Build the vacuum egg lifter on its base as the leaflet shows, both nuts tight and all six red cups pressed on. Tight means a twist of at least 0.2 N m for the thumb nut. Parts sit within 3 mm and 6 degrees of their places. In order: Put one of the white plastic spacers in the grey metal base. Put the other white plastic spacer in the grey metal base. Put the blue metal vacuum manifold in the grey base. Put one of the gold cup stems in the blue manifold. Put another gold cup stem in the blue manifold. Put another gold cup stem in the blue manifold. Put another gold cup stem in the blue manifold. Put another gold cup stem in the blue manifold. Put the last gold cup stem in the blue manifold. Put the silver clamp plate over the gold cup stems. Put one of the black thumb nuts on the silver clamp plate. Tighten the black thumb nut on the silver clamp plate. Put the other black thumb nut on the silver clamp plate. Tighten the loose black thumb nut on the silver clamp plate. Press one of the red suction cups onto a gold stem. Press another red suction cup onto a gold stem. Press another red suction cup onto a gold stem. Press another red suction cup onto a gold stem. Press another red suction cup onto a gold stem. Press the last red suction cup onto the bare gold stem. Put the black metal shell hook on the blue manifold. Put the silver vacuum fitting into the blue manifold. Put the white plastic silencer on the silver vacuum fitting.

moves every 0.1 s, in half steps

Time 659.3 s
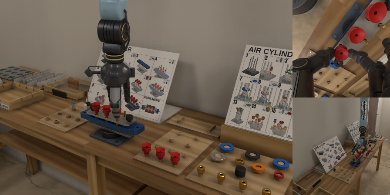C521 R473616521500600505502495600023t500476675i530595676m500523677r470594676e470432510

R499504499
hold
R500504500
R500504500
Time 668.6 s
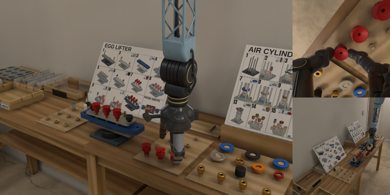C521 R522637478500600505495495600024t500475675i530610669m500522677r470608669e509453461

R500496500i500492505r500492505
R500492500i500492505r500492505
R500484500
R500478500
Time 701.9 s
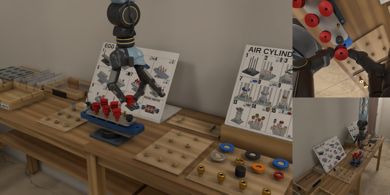C521 R484603521504600501596496527024t500475676i530609670m500523678r470609670e466420508

R482502536500520500500
R485502533500518500500
R488502528500516500500
R489502524500514500500
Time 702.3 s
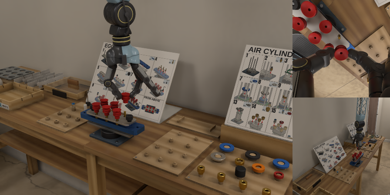C521 R481604528504600500599496513024t500475676i530609670m500523678r470609670e459421514

R491504517500510500500
R496512507
R499514501500502500500
R501512501
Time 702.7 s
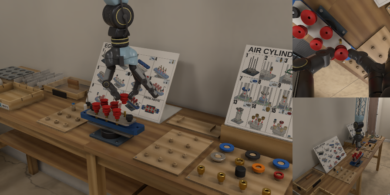C521 R480606530504600500600496508024t500475676i530609670m500523678r470609670e457424516

R501506501
hold
hold
R500502500t500515495m500478492
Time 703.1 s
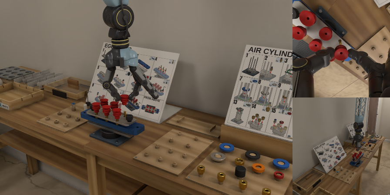C521 R480607530504600500600496508024t500475676i530609670m500523678r470609670e457424516

R500506500t500523490m500466484r500501499
R500510500t500526488m500461480
R499512499r500499500
R499510499r500496502
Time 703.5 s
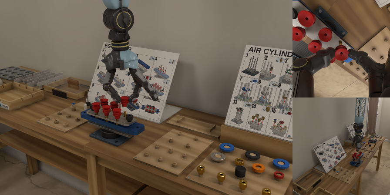C521 R479609530504600500600496508023t500476675i530609670m500522678r470608670e458426517

R500510500t500525489i500499501r500494503
R500510500r500493504
R500512500r500493504
R500512500
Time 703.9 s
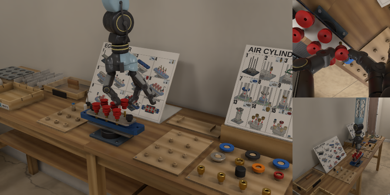C521 R479611530504600500600496508023t500476675i530608670m500522678r470600674e458428517

R500512500
R500510500
R501506499
R501504499
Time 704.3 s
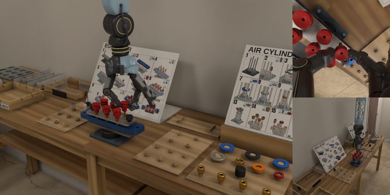C521 R480613530504600500600496508023t500476675i530608670m500522678r470598675e459430518

R501504499
R500504500
R500504500
R500504500
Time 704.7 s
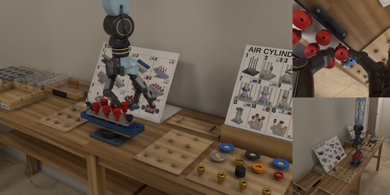C521 R480614530504600500600496508023t500476675i530608670m500522678r470598675e460431518

R500506500
R500506500
R499504499
R499504499
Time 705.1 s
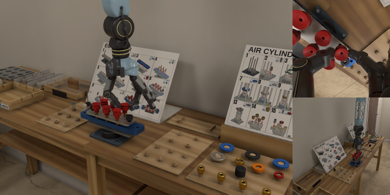C521 R480615530504600500600496508023t500476675i530608670m500522678r470598675e460432518

R499506499
hold
R499504499
R497504500
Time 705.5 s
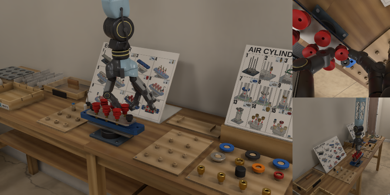C521 R480616530504600500600496508023t500476675i530608670m500522678r470598675e460433518

R497504500
R497504500
R499506499
R499506499
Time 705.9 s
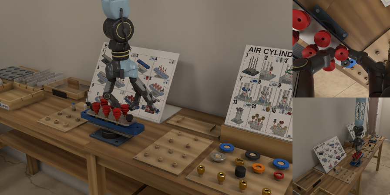C521 R480617530505600500600495508023t500476675i530608670m500522677r470598675e460434518

R499508499501500501500
R497508500
R497510500
hold
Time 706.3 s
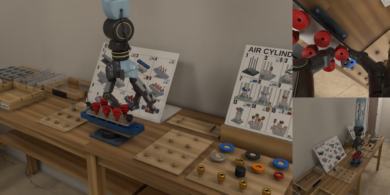C521 R480617530504600501600495508022t500477675i530608670m500522677r470598675e461434518

R497512500
R499514501
R500500500500500500500
hold
hold
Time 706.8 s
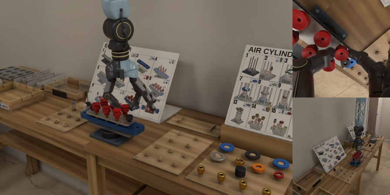C521 R480617530505600501600495508022t500476675i530608670m500522677r470598675e461433518

hold
hold
hold
R500500500
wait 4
Rt500513495m500479492
Rt500501500m500499500
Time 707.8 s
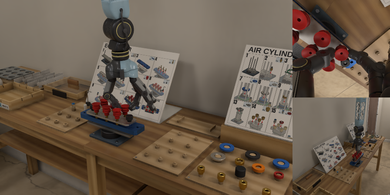C521 R480617530505600501600495508023t500476675i530608670m500522677r470598675e461433518

Rt500499500m500500501
Rm500501500
hold
Rt500499499m500500499
Rt500497500m500502500
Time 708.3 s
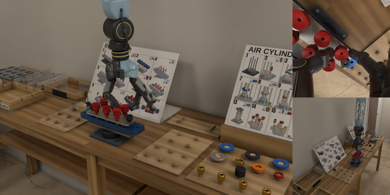C521 R480617530505600501600495508028t500473675i530608670m500525677r470598675e461433517

Rt500497500m500502500
hold
Ri500507495r500511494
Rt500499500i500509494m500501500r500516490
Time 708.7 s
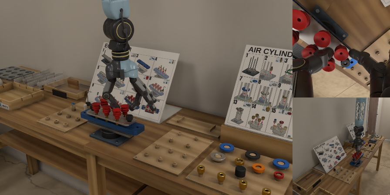C521 R480617530505600501600495508032t500471675i530611668m500527678r470604672e461434517

Ri500508494r500519487
Ri500506495r500515489
Rt500499500i500505496r500510492
Ri500505496r500506495
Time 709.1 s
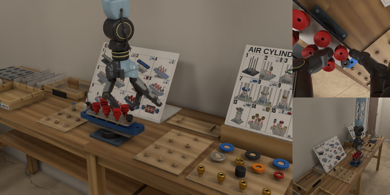C521 R480617530505600501600495508034t500470675i530617664m500527678r470622660e461433517

R500498500i500505496
R497496500i500505495r500503497
R497490500i500505495
R499482499
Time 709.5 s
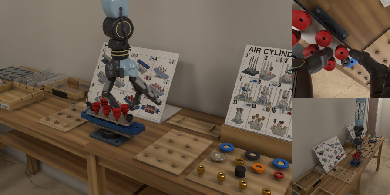C521 R479615530505600501600495508034t500470675i530620661m500527678r470622659e461432517

R501474499r500503497
R501466499
R500464503499502501500r500504496
R494466505499504501500
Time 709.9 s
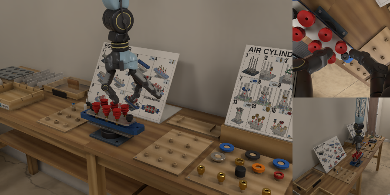C521 R479608530504600500600496507034t500470675i530620661m500527678r470622659e459426516

R491474511500510500500
R488486517500518500500r500503497
R485494525500524500500
R483496532500526500500r500503497
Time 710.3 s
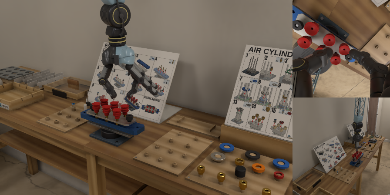C521 R477605535504600500600496493034t500470675i530620661m500527678r470621660e453423519

R479496533500530500500m500499500
R478498535499534499500t500503500i500503497m500494499r500502498
R475500537499534499500t500501500i500505496m500499500r500504497
R473500539500534500500t500500501m500502501r500505496
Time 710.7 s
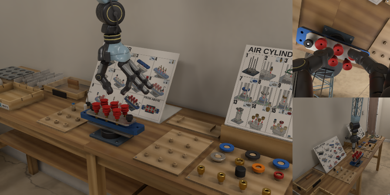C521 R471605542504600499595495469030t500471675i530620661m500525677r470622659e442425525

R475498537500534500500m500503501r500504496
R476498536500534500500i500504496
R476498539500534500500r500502498
R476498539499534499500r500504496
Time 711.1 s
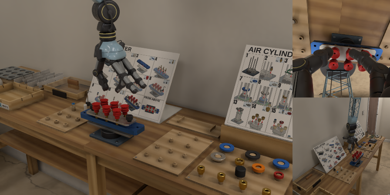C521 R466604550503600497584496445033t500470676i530622660m500527678r470622660e430427531

R479496539499534499500i500504496
R476496536500534500500
R475498534501534499500
R476498533500534500500
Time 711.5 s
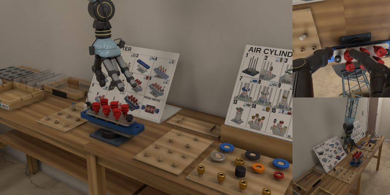C521 R461604558503600496567495426033t500470676i530622660m500527678r470622659e416430536

R476498536500534500500t500501500m500499500
R477498537499534499500
R476502536499534499500
R475504537500534500500
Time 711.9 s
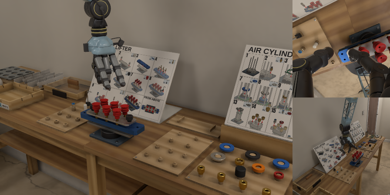C521 R456604566502600495545495411032t500471676i530622660m500526678r470622659e404435539

R475506537501534499500
R476506536501534499500
R475506537500534500500
R475510534500534500500
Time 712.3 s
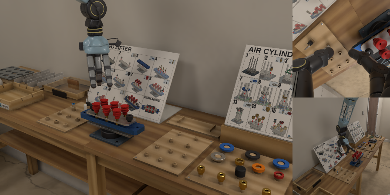C521 R450605574501600495521494402032t500471676i530622660m500526678r470622659e395441541

R476510536500534500500
R477510537500534500500
R477508537501534499500
R476508539503534500500
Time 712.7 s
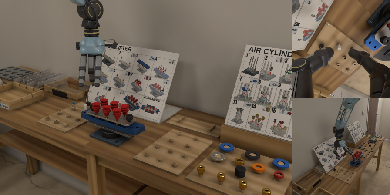C521 R445607582500600495495495400032t500471676i530622660m500526678r470622659e388447542

R475508537501534501500
R477508537500534500500
R477508537500534500500
R476506539501534499500e473530500
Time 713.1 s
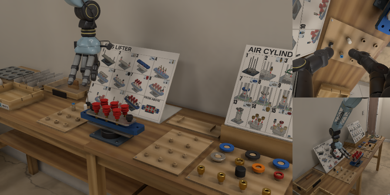C521 R440609590498600495469495405032t500471676i530622660m500526678r470622659e382454543

R476506536500534500500t500501500
R476508533500534500500
R479512533503532500500
R483522526501528501500
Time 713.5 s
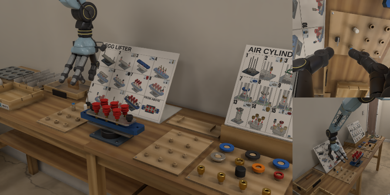C521 R435611597497600496447495416031t500472676i530622660m500526678r470622659e378460543

R491534519500520500500
R495546513
R497554503m500499500
R499554499e507544499
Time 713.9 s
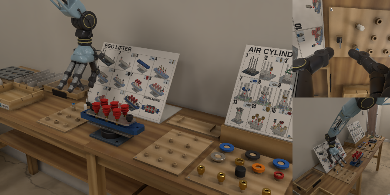C521 R434621599497600495441494419030t500472676i530622660m500526678r470622659e379469543

R501548499
R500544500
R501536499
R499528499
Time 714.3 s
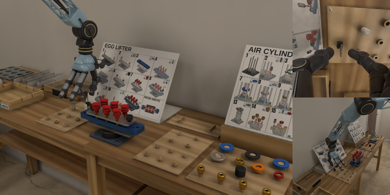C521 R434630599497600495442494419030t500472676i530622660m500525678r470622659e381478543

R499520499
R499514499
R500508500
hold
